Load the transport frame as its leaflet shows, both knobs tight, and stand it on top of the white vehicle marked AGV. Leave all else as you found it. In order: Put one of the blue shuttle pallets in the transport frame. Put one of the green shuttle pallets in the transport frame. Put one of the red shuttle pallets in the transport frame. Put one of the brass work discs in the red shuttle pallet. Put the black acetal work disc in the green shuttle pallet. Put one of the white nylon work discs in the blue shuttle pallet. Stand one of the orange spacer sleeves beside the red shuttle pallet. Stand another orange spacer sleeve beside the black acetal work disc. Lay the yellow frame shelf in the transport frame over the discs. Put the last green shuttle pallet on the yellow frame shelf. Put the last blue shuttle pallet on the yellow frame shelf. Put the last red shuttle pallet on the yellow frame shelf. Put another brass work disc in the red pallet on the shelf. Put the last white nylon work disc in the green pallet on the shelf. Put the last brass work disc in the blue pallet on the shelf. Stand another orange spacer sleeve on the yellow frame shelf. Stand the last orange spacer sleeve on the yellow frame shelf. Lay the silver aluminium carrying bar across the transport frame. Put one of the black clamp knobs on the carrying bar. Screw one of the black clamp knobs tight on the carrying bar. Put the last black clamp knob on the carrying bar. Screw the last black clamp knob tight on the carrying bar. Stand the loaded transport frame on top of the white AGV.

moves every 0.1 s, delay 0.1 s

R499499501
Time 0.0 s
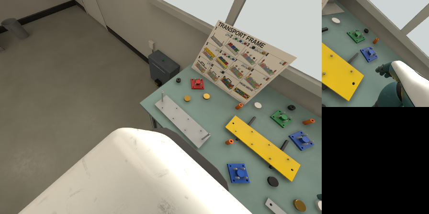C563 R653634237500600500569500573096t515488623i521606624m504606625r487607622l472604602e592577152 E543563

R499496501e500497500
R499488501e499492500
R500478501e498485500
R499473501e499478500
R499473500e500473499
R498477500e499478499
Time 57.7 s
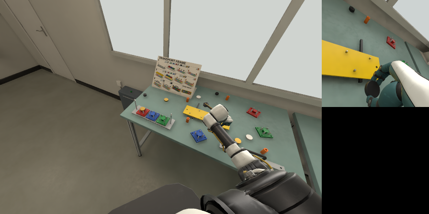C545 R597666374503600495583500556032t515525624i524572625m505572625r490541558l478541553e584618279 E478545

R453487545500493500500t501521493i499487497m501489496r500501499
R450494545500493500500t501520494i499488497m501490496
R450497544500493500500t501519495m500491497r499501499
R449498542501492499500i498489498r499501499
R448499539501492499500t501521494m500490497
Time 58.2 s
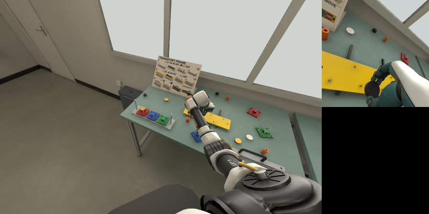C545 R571661399503600495574501567032t515524624i524572625m506572625r490542556l478542551e552616303 E478545

R444499531501491500500r500501499
R439498519501491500500
R437498503501491500500
R436498491501491500500
R436499483501491500500
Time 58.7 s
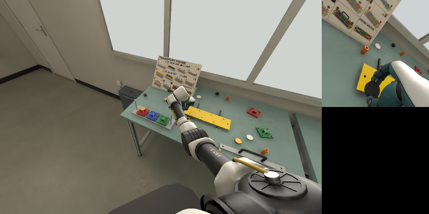C545 R540661407504600496562500578032t515525624i523572625m506572625r490543556l478542551e532612308 E478545

R436500480500492500500
R438502479500492500500
R441506478500492501500
R451510478500492501500
R464509481500494500500
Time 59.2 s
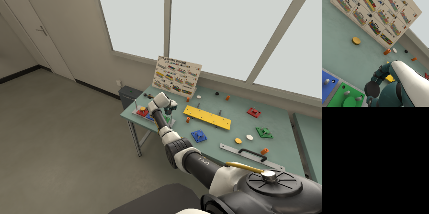C545 R510664397504600497551500586032t515525624i523572625m506572625r490543556l478542551e517616299 E478545

R479508486500496500500
R491503493
hold
hold
hold
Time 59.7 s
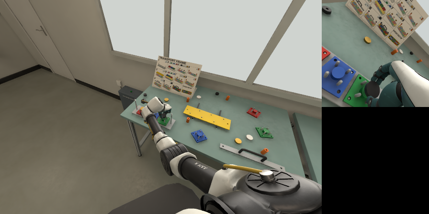C545 R505666393505600497547500588032t515525624i523572625m506572625r490543556l478542551e514618296 E478545

hold
hold
R499498498
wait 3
R501504498501500501500t503521494i499488497r500501500
R501510497503500502500
R501512497
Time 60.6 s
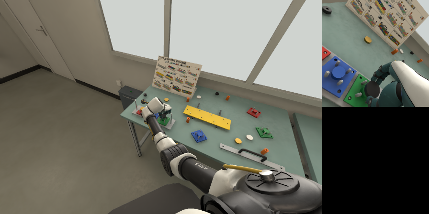C545 R505669393503600499547500588032t515524624i524572625m507572625r490543556l478542551e515619294 E478545

R500509498
R500505499
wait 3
Rt501511498i499494499m500495499
Rt499500500i500499500m500499500
Rt500498500i500502500m500502500
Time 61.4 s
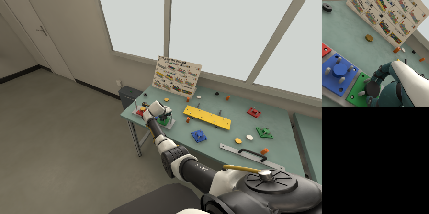C545 R505672393503600500547499588033t516524624i524572625m507572625r490543556l478542551e515619294 E478545

Rt500496500i500504500m500504500
Rt500492500i500508500m500508500r500499502l500499501
Rt500492500i500507500m500507500r500500504l501497503
Ri500503500m500504500r500499504l501498505
Rt500498500r500497504l500499503
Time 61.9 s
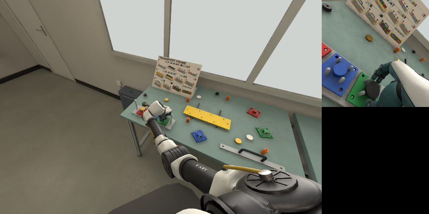C545 R505672393503600500547499588048t515516624i524579625m507579625r490543558l478540552e515619294 E478545

R499494499m500499500r500497504l500500502
R500486499r500499504l500500502
R504479507500501500500r500501503
R511477520500502500500r500500502
R526478527500503500500r500500502l501500502
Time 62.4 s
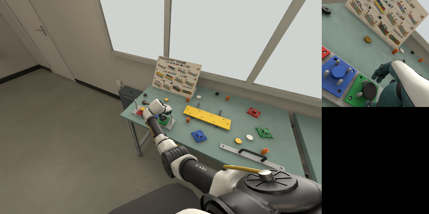C545 R507667395503600500548499588051t515514624i524579625m507579625r490541564l478539557e516617298 E478545

R544484522500504500500
R558489511500504500500
R564492501501504500500l500500501
R565494495501504500500l500500501
R564495493500504500500
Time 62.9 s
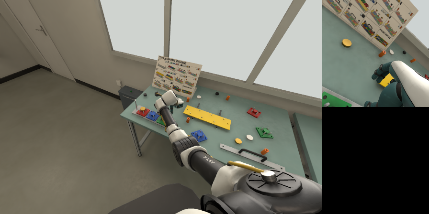C545 R532661402502600500554499584051t515514624i524579625m507579625r490540566l479539559e533618301 E478545

R562497491500503500500
R563499487500503500500
R561502482500503500500
R561503477500503500500
R560506473500503500500
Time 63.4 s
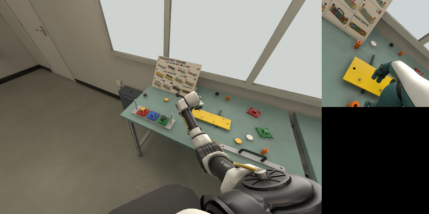C545 R561661398502600500558499581051t515514624i524579625m507579625r490540566l479539559e552621297 E478545

R559506472500503500500
R558506472500503500500
R558506472500503501500
R557507472
R557507473500502500500
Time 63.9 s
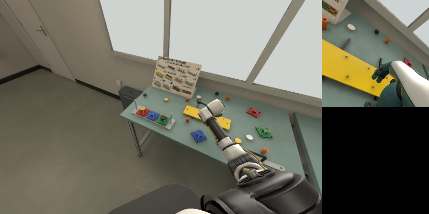C545 R594666383501600500563500578051t515514624i524579625m507579625r490540566l479539559e586615281 E478545

R557507472500503500500
R558506472500503500500
R557506472500502500500
R557507472500502500500
R557507472500503500500
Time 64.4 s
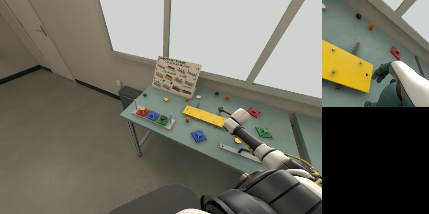C545 R624670370501600500566500576051t515514624i524579625m507579625r490540566l479539559e607598271 E478545

R555506474500503500500
R548505477500502500500
R538503481500502500500
R524501487
R510499494
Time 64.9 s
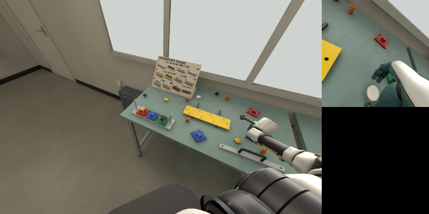C545 R648674359500600500569500573051t515514624i524579625m507579625r490540566l479539559e612589269 E478545

hold
hold
hold
hold
hold
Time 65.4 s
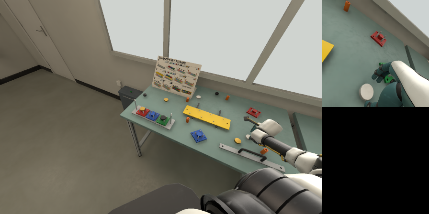C545 R650674358500600500569500573051t515514624i524579625m507579625r490540566l479539559e612589269 E478545

R497497500
hold
hold
hold
R499507499
R499516499
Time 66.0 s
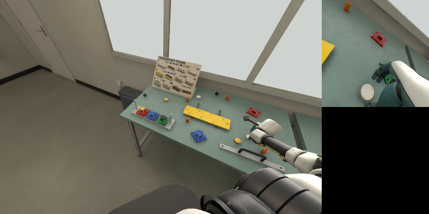C545 R650675358500600500569500573051t515514624i524579625m507579625r490540566l479539559e612591269 E478545

R498518499
R498512500
R498505500
R498500499501500500500
hold
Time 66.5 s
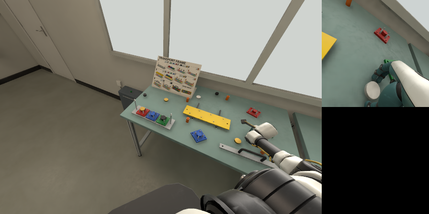C545 R649681358500600500569500573051t515514624i524579625m507579625r490540566l479539559e607599270 E478545

hold
hold
Rt500512500i500488500m500489500
Rt500508500i499496500m500497500r500500499
Rt500503500i500497500m500497500r499500500
Rt500501500i500498500m500499500
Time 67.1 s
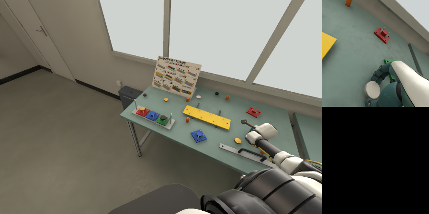C545 R649681358500600500569500573038t515521625i524573626m507574625r490540566l479539559e607598270 E478545

Rt501513497i499490498m499491498r500500499l500500499
Rt502526493i498485497m499486496r500500497l501500497
Rt503532489i498483495m499485494
Rm500486495r500500497
R498493500i498483496m500485495r500500497l501500497
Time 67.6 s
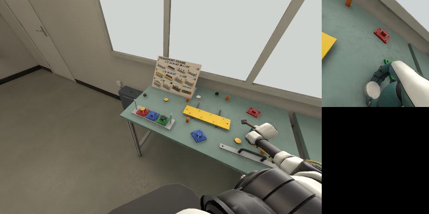C545 R649681358500600500569500573033t515523624i524570625m506571625r490540563l479539557e607598270 E478545

R498484500t502523494i499487497m500489497
R488478501t501519495i499489497m500490497r500500497
R471478503t501517496i499490498m500491498r500501497l500500498
R454482506500501500500t501515497i498491498m500492498l500500498
R444485509t501516496r500501497l500501498
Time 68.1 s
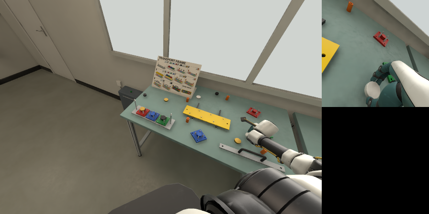C545 R642674359500600501569500573033t515523624i524570625m507571625r490540559l479539553e612589268 E478545

R440487510499501500500t502518496m499491497r500501498
R438488510499501500500t502520495i499490498l500501499
R439489510r500501499l500501499
R439489509500501500500m500491497
R439489509r499501499l500501499
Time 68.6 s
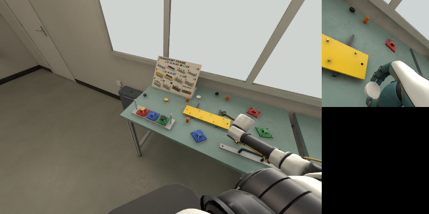C545 R613669364500600500570500571033t515522624i524570625m506571625r490542557l478541551e606601268 E478545

R440489510500501500500
R447490509
R457492507t501518496i499491498m500492498r500501500
R472494504t501513497i499493498m500494498
R487497502
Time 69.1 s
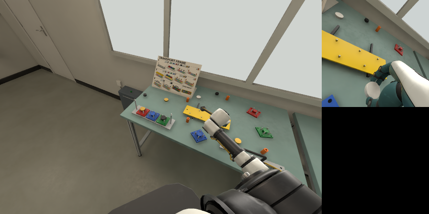C545 R587664368500600500571499570033t515522624i524570625m506571625r490543556l478542551e587619271 E478545

R497498500500501501500
Rt501515497
R500499499500500500500t502517496i499492498m500493498
Rm500492498
hold
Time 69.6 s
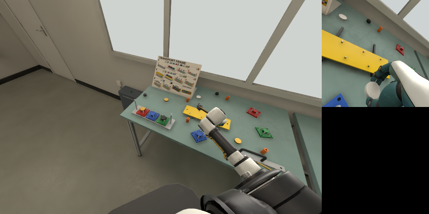C545 R585664368500600500572500570033t515522624i524570625m506571625r490543556l478542551e586619272 E478545

R499498500i498491498
hold
hold
R500499500
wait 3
B501498504
B505491517
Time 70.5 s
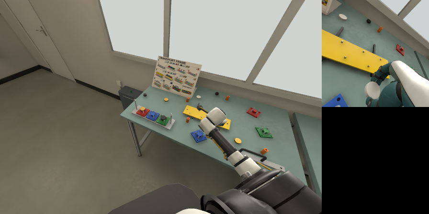C545 R585664368500600500571500570033t515522624i523570625m507571625r490543556l478542551e587619272 E478545

R500499501 B511482534
B517473550
B521467562
B523464568
B523465568
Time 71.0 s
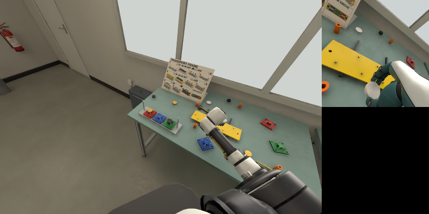C545 R586664370500600500572500570033t515522624i523570625m507571625r490543556l478542551e587619277 E478545

B521467563
B517474551
B512481536
B506491518
hold
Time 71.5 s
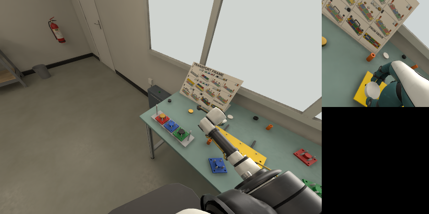C545 R585664368500600500571500570033t515522624i523570625m507571625r490543556l478542551e585619270 E478545

hold
hold
hold
hold
hold
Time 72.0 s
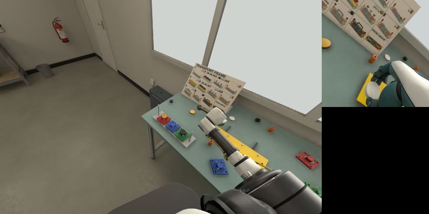C545 R586664369500600500571500570033t515522624i523570625m507571625r490543556l478542551e587619272 E478545

hold
hold
hold
hold
R487499502
